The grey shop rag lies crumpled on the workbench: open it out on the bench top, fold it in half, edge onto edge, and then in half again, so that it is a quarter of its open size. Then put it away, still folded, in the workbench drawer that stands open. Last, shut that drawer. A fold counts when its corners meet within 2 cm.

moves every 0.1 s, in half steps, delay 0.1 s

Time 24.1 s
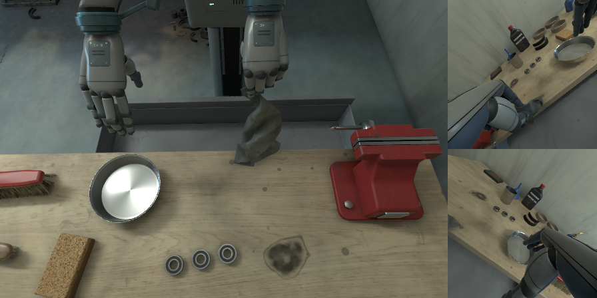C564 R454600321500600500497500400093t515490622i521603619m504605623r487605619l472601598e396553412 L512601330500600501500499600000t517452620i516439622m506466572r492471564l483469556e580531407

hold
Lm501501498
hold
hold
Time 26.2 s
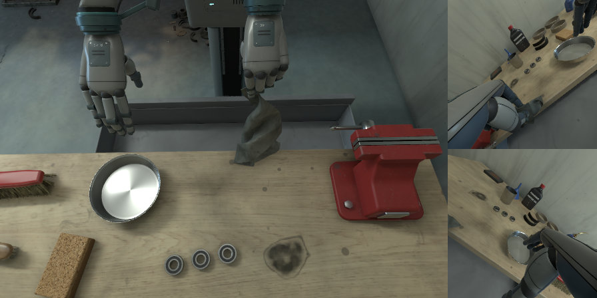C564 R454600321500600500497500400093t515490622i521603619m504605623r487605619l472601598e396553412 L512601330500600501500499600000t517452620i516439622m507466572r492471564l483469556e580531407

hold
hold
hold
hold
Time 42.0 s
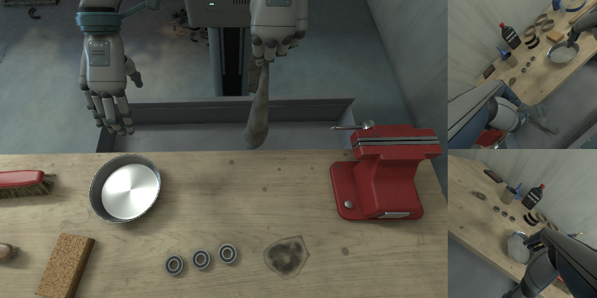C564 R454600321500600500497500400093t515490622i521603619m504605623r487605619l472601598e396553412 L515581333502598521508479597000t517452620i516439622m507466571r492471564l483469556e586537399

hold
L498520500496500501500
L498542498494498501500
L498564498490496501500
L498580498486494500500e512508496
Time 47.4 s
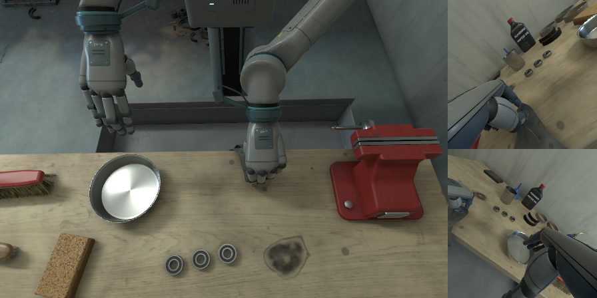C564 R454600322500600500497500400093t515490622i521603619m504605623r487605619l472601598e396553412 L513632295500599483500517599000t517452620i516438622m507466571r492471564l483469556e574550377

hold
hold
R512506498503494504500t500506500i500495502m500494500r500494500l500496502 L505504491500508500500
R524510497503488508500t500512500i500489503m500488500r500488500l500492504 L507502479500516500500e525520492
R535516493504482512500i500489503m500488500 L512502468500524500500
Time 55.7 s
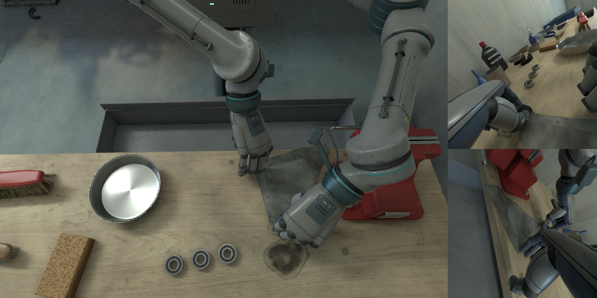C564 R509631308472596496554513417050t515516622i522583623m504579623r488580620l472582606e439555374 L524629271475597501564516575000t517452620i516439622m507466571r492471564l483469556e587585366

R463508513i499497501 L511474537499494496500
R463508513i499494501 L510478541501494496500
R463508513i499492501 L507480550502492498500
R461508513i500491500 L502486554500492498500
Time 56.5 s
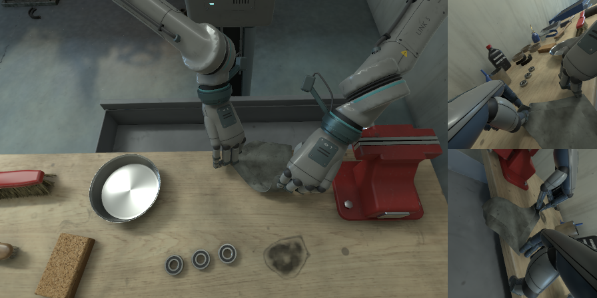C564 R496631313472596496554512417049t515516622i521580623m504579623r488580620l472582606e426553380 L527621291479598498555514582000t517452620i516439622m507466571r492471564l483469556e603574381

R473508510 L492502556500494500500
R477506507 L492504556
R480506505i500499500 L492508556502498500500
R484506502 L489512554502498500500
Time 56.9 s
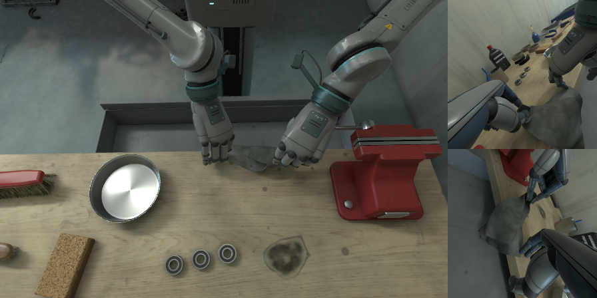C564 R490631315471596496554513417047t515516622i521576622m504579623r488580620l472582606e422553382 L526622304479598496551514585000t517452620i516439622m507466571r492471564l483469556e609571388

R486506502i500500501 L489514554502498500500e519506524
R486506502i500501501 L491512552500498500500
R486508504 L492510544500498500500
R488508504 L494506529
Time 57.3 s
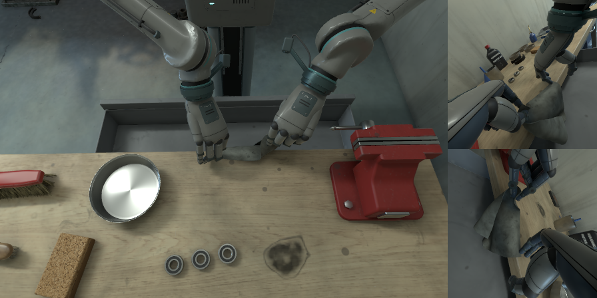C564 R488631315471596496554513417047t515516622i521577623m504579623r488580620l472582606e420553384 L524624316479598496550514586000t517452620i516439622m507466571r492471564l483469556e613571394

L496504515
Ri500499500 L499504504502500500500
L500502498
hold
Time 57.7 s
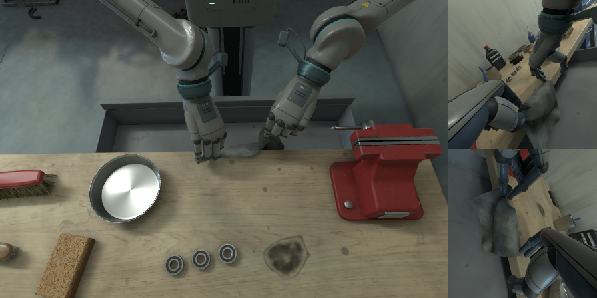C564 R487631316472596496554512417048t515516622i521579623m504579623r488580620l472582606e419553384 L523625320479598496549514586000t517452620i516439622m507466571r492471564l483469556e614572396

hold
Ri501499499
hold
L499502496
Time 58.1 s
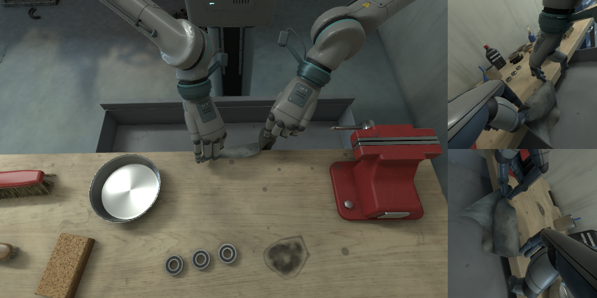C564 R487631316471596496554512417048t515516622i521579623m504579623r488580620l472582606e419553384 L523625320479598497549513586000t517452620i516439622m507466571r492471564l483469556e614572396

Ri500498500
hold
hold
hold
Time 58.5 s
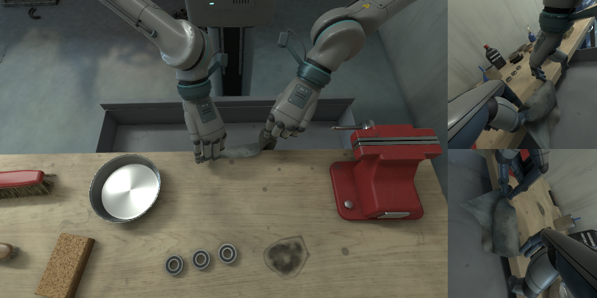C564 R487631316471596496554513417048t515516622i521580623m504579623r488580620l472582606e419553384 L523625320479598497549513586000t517452620i516439622m507466571r492471564l483469556e614572395

hold
hold
hold
Ri500497501
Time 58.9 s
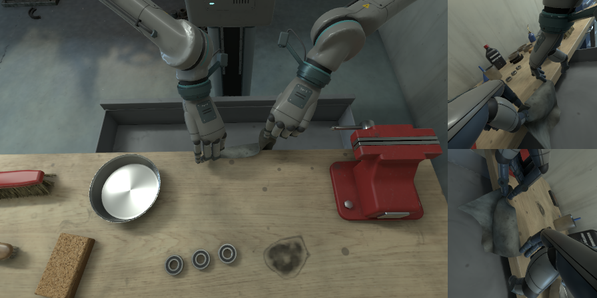C564 R487631316471596496554513417048t515516622i521579623m504579623r488580620l472582606e419553384 L523625320479598497549513586000t517452620i516439622m507466571r492471564l483469556e614572395

hold
hold
hold
Ri499498500
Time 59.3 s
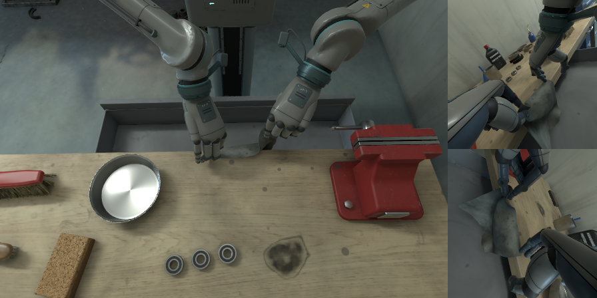C564 R487631316471596496554512417048t515516622i521579624m504579623r488580620l472582606e419553384 L523625320479598497549513586000t517452620i516439622m507466571r492471564l483469556e614572395

Ri499498499
hold
Ri500498499
hold
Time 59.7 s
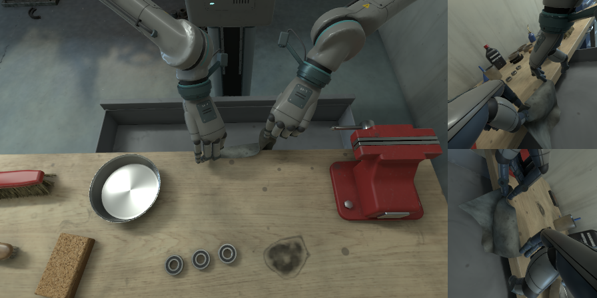C564 R487631316471596496554513417048t515516622i520579623m504579623r488580620l472582606e419553384 L523625320479598497549513586000t517452620i516439622m507466571r492471564l483469556e614572395

hold
R498508498 L503504492500496500500
R497508496 L510510482500494500500
R497508494i501499500 L514514474500490500500
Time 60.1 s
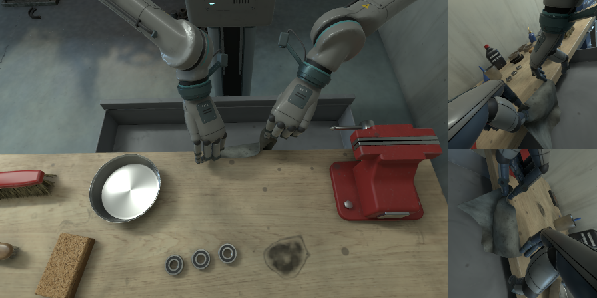C564 R487631316471596496554513417048t515516622i521578622m504579623r488580620l472582606e419553384 L524625319479598496548513587000t517452620i516439622m507466571r492471564l483469556e614571395

R497508490 L518516467500488500500
R498508482502504502500 L517516461500488500500
R498508474502508500500i500503501 L515514460500490500500
R499508464502512500500i500505501 L510510454500492500500
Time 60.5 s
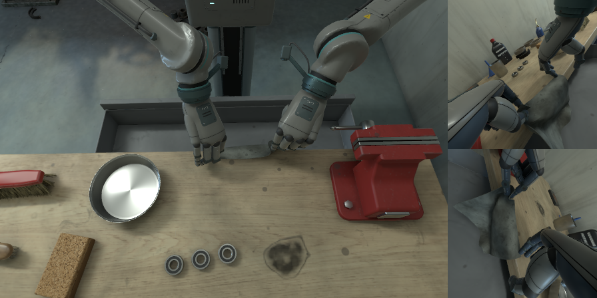C564 R487631314471596496553513416046t515516622i521574622m504579623r488580620l472582606e420553383 L527628312480598495541513590000t517452620i516439622m507466571r492471564l483469556e613571393

R500508454502516500500i500507501 L505508451500494500500
R501510449500518500500i500509500 L503506451500494500500e480500474
R503510447500518500500i500510500 L503504449498494498500e480502474
R501510447502516502500i500511500 L503504447
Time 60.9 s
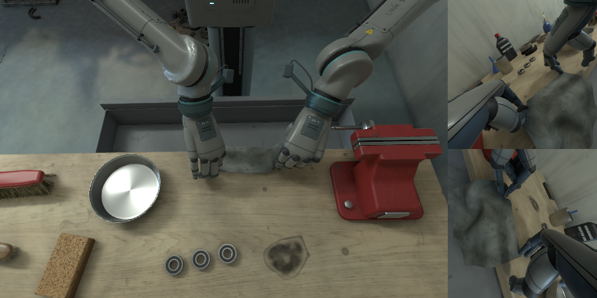C564 R487632305472596500544512411045t515516622i521573623m504579623r488580620l472582606e425555379 L528630303480598494536513592000t517452620i516439622m507466571r492471564l483469556e609571388

R500510445502514502500i500511500 L500502445500498500500
R500510445500512500500 L500502445
R500510445500512500500i500510500 L500502445500498500500
R500510445500510500500 L500502445
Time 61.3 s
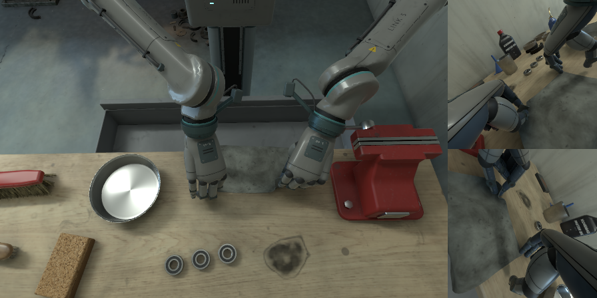C564 R488631294473596503535513407048t515516622i521578623m504579623r488580620l472582606e432558374 L529630291480598494535513593000t517452620i516439622m507466571r492471564l483469556e603571382

R500510445500510500500 L500502445
R500510445500512502500 L500504445498498500500e474518471
R499510448500510502500 L501502447
R500510456500508500500i501504500 L502502457500498500500
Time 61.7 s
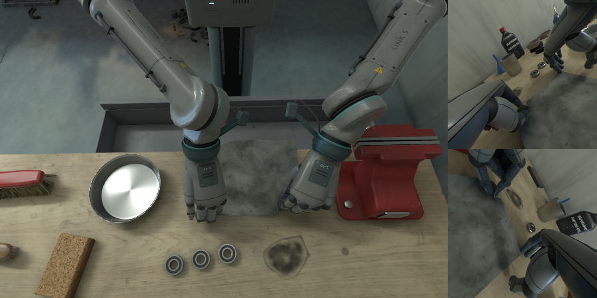C564 R488632283473596504527512405050t515516622i520582623m504579623r488580620l472582606e440563370 L529630280480598493534513593000t517452620i516439622m507466571r492471564l483469556e597573375

R500510468502506500500i501503499 L500502470
R499510482 L499502482
Ri501503499 L501502492
hold
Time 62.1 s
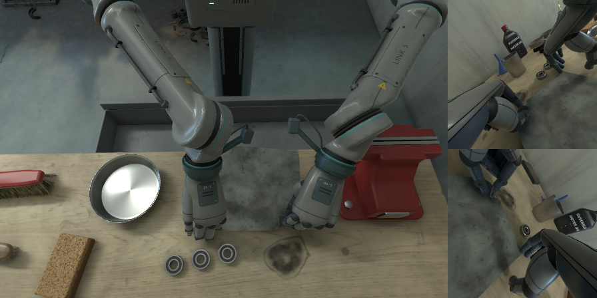C564 R488632276474596506523512404049t515516622i521580623m504579623r488580620l472582606e445568367 L529630273480598493533513593000t517452620i516439622m507466571r492471564l483469556e593575372

Ri501504500
Lt502483491i503517495
Lt501485492i502515496
Ri501503500 L501502496t501486493i502514496r500500499
L503502494t500492496i501510497m500500502r500500502l501501504
L505504491t499506500i501503499m500500507r500499507l500500509
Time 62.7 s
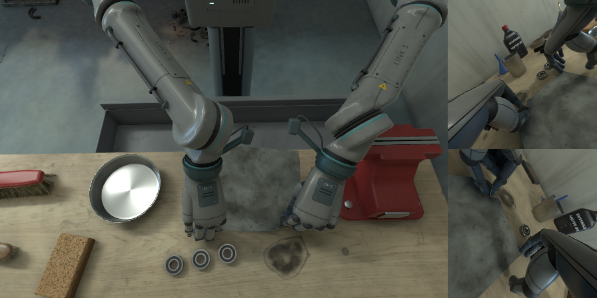C564 R488632276474596505523512403049t515516622i521580623m504579623r488580620l472582606e445568367 L529630273480598493533514593000t517452620i516439622m507466571r492471564l483469556e593575372

Ri500503501 L507504489t498519502i499495501m500498513r500500509l500500511
L508502487t498520502i499494501m500498512r499498510l499498511
R500504500 L510500482t499520501i499490501
R498500500502502500500t500499500i500504500m500501500r500501500 L511500478t500509500i500495500m500498505l500499505
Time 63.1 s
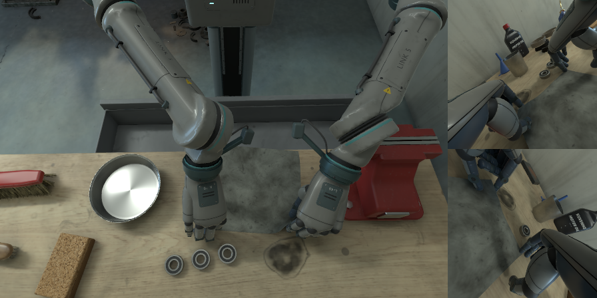C564 R488632276474596505523512403048t515516622i521579624m504579623r488580620l472582606e445568367 L531630270480598493533514593004t515469622i515434623m507465583r492470575l482469567e592576371

R498490500500502498500i500504499 L513498478t500507500i500494500r500499502l500499502
R498478502499504494500t500497500i500505499m500503500r500503500l500502500 L515488480t500503500
R499466510499506490500i500501499 L512474486t500506500i500494500
R500460514496508488500t500493500i500504500m500507500r500507500l500506498 L507462493t500506500i500494500
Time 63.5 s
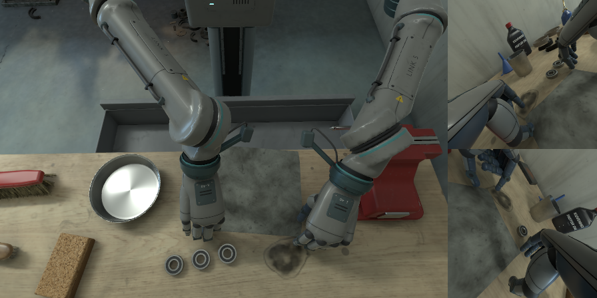C564 R488629276477597506521511403053t515514622i521584623m504581623r488581620l472583606e444566368 L534629266480598493533513593017t515477622i515428623m507463587r491468578l481468570e590578369

R503460520496510486500t500493500m500507500r500507500l500506498 L498448502t500515500i500485499
R507460523496510484500 L492442515502498498500e503478510
R514466530496508484500i500501500 L491450538503496492500e511464519
R519474538498508486500 L492466560506494485500i500497500e516452530
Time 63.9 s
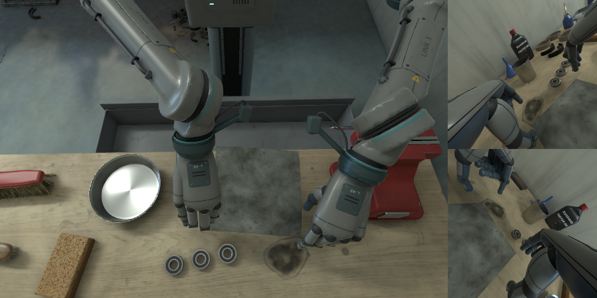C564 R490620281488599503515505401065t515507622i521588623m504588623r488588620l472589604e438561371 L533618268482598493532512594037t515491622i515414622m507463587r491468578l481467570e590574370

R522480541498508486500 L494480574509492481500e517450534
R521486537496508488500 L496490575509492481500
R518492530499506490500 L498496561508492483500
R513496520499504492500 L500500544506494487500
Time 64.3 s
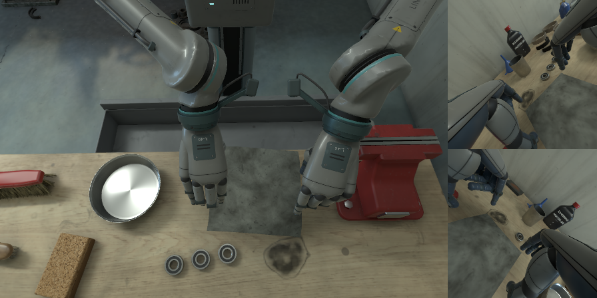C564 R495616289497600501510501400066t515507622i521588623m504588623r488589620l472589604e433556375 L533614283495600498528504596040t515493622i515412622m507463587r491468578l481467570e594564377

R507498509 L499502522505498493500
hold
hold
R500502500
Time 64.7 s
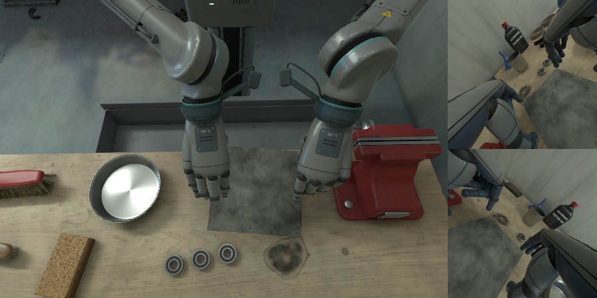C564 R496615291500600501509501400066t515507622i521588623m504588623r488589620l472589604e432555377 L533614288500600500526500597040t515493622i515412622m507463587r491468578l481467570e594560380

hold
hold
L500500502
L500500502
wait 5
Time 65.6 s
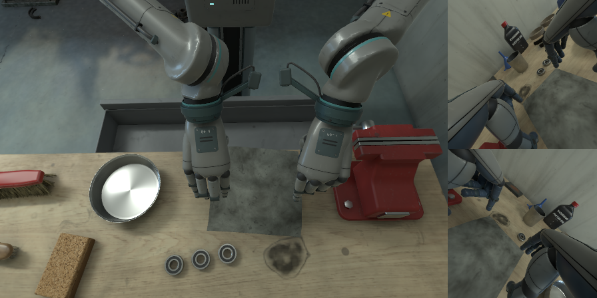C564 R496615291500600501509501400066t515507622i521588623m504588623r488589620l472589604e432555377 L533614288500600500526500596040t515493622i515412622m507463587r491468578l481467570e594560380

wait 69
Li500499500
Lt500503501i501496500m499497507r500500502l501500501
Lt500508501i503491499m498487522r499496517l500499506
Lt500514500i505488497m497460534r496471539l496486526
Lt500514500i505488497m498441529r496445541l491456534
Lt500510499m499446515r496433524l491440523
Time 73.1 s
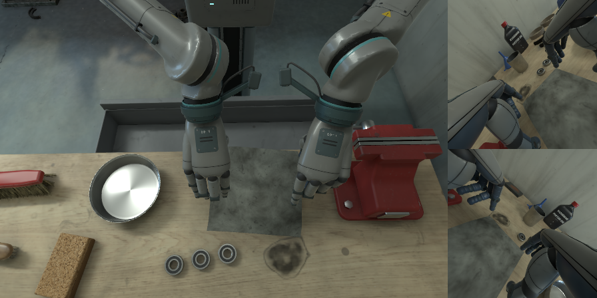C564 R496615291500600501509501400066t515507622i521588623m504588623r488589620l472589604e432555377 L533614288500600500526500596066t515502623i519402621m504441615r489456606l480462586e594560380

Lr500451505l492449507
Lm500485499r501478498l497469494
Lr501491498l500486494
Lt500491500i500507502m500509500r500505499l501502501
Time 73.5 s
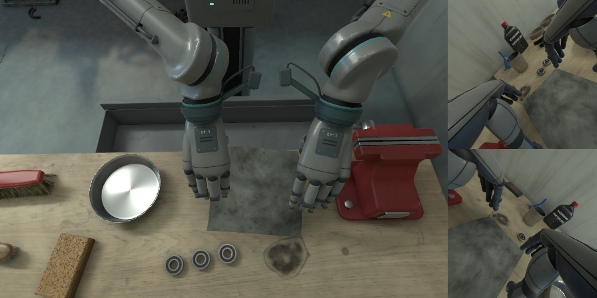C564 R496615291500600501509501400066t515507622i521588623m504588623r488589620l472589604e432555377 L533614288500600500526500596093t515509622i521397619m504396623r488398621l471403601e594560380

R500502500 L498504500t500487500i500511503m500512500r500509499l501509504
R500506500 L498508500t500488500m500512500l501509504
R500510500 L498512500t500493500i500508502m500504500r500508499
R500510500 L498514500t500496500i500506501m500505500r500503499l500502501
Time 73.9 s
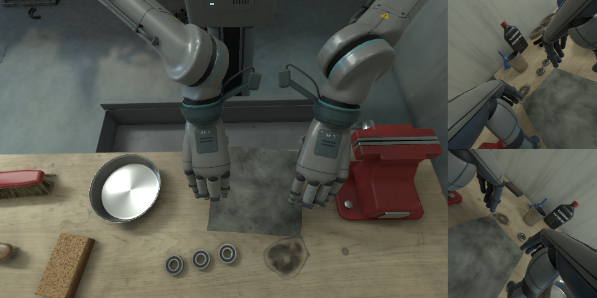C564 R496616291500600501509501400066t515507622i521588623m504588623r488589620l472589604e432555376 L533615288500600500526500596076t515498622i521407622m504407623r488406620l472410604e594561380

R500510500 L498516500t500496500r500504500
R500512500 L500516500t500498500i500505501m500501500
R498516500 L500518500t500501500i500501500m500501500
R498524500 L500526500t500498500i500503500m500501500
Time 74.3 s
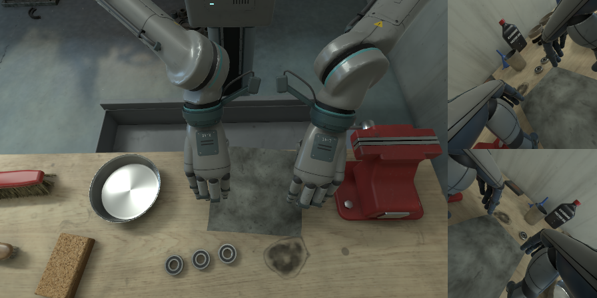C564 R496619291500600501509501400066t515507622i521588623m504588623r488589620l472589604e432556376 L532618288500600500526500596067t515494622i521413623m504410623r488411620l472411604e594561379

R500540500 L500540500t500489500i500506501m500504500e503516492
R500552500 L500550500t499500500i500499500m500501500e503520490
R500548500 L500548498t500501500e501516492
R500538502 L500540500e499510494
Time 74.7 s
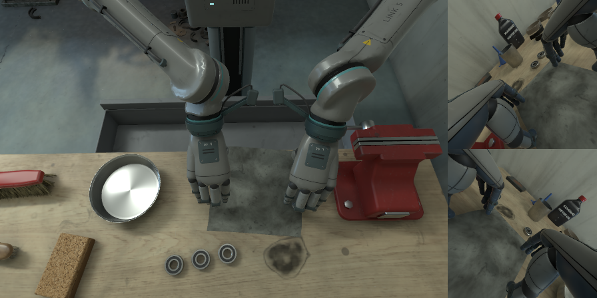C564 R496628291500600501509501400066t515507622i521588623m504588623r488589620l472589604e432558374 L532627288500600500526500597061t515489622i521415623m504413623r488411620l472411604e594564378

R500524502 L500524500e499506496
R500512500 L500512500e500504498
Le500502498
hold
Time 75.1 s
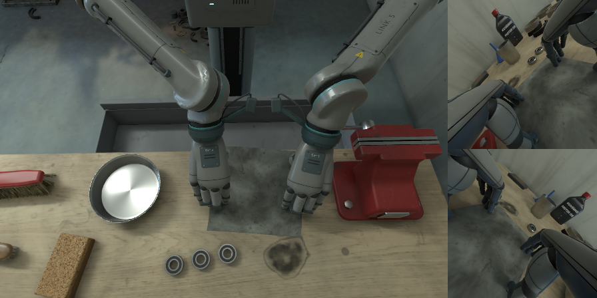C564 R496632291500600501509501400066t515507622i521588623m504588623r488589620l472589604e432560373 L532632288500600500526500596066t515493622i521412623m504412623r488411620l472411604e594566377

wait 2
R500502500
R500504500 L500504500
R500508500 L500508500
R500510500 L500510500
